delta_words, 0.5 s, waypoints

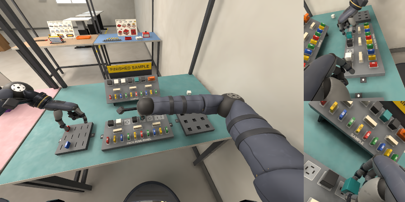R -58 483 362, -1 100 1, -19 -1 98, 12, tips 14 28 124, 15 66 125, 7 44 63, -10 43 56, -22 41 51. L -354 411 256, 20 91 -37, -87 0 -49, 42, tips 15 -8 124, 15 -86 125, 6 -44 74, -10 -40 66, -22 -39 59. Base. Head 0 45. Camera 551, 0 71 71, 100 0 0

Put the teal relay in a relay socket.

R left 2 down 6 near 2 cw 1 tipright 1 close 12t501512497i502488497m500500500r500500500l500500500 L right 0 tipaway 0 close 1t500500500i500500500m500500500r500500500l500500500 B500500500
